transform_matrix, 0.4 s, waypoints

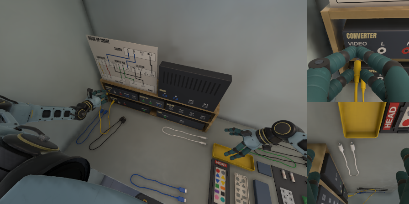R 515 -192 922, -4 50 -87, -100 -8 0, 112, tips 19 -66 131, 19 66 131, -19 66 131, -19 -66 131. L 496 562 953, 94 13 -31, 12 -99 -5, 0, tips 19 3 132, 19 -7 133, -19 -12 131, -19 10 131. Base. Head 26 49. Camera 124 35 1520, 59 29 -75, 43 -90 0
right matrix: 0.069 -0.997 -0.044 0.515 -0.864 -0.082 0.498 -0.192 -0.500 0.004 -0.866 0.922; gripper: 0.112; thumb: 0.019 -0.066 0.131; index: 0.019 0.066 0.131; middle: -0.019 0.066 0.131; ring: -0.019 -0.066 0.131
left matrix: 0.310 0.121 0.943 0.496 -0.008 -0.991 0.130 0.562 0.951 -0.048 -0.306 0.953; gripper: 0.000; thumb: 0.019 0.003 0.132; index: 0.019 -0.007 0.133; middle: -0.019 -0.012 0.131; ring: -0.019 0.010 0.131
base: 0.000 0.000 0.000
head: 0.449 0.850

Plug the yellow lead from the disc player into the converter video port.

right matrix: 0.069 -0.997 -0.045 0.515 -0.863 -0.082 0.498 -0.192 -0.500 0.004 -0.866 0.922
left matrix: 0.314 0.123 0.941 0.507 -0.014 -0.991 0.134 0.564 0.949 -0.056 -0.310 0.954; thumb: 0.019 -0.010 0.125; index: 0.019 0.013 0.122; middle: -0.019 0.004 0.124; ring: -0.019 -0.007 0.123
head: 0.448 0.850
